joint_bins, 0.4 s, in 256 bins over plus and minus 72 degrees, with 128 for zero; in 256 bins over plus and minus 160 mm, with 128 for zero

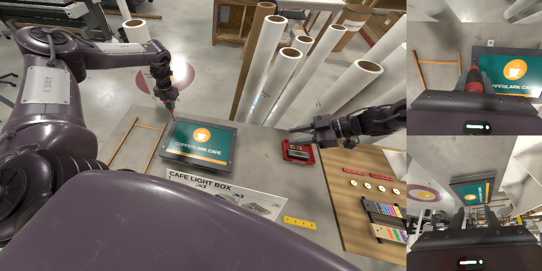R joints 83 58 -87 87 -66 37 31, 517 -185 1176, -6 71 -71, -100 -8 1, 47. L joints 104 50 -127 74 -68 15 -60, 544 404 1084, 0 1 -100, 11 -99 -1, 29. Torso joints 929. Base. Head 23 57. Camera 121 27 1626, 49 21 -84, 39 -92 0

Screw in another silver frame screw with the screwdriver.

127 128 128 128 129 128 128 108 125 129 130 128 128 126 48 1 132 128 128 128 128 128
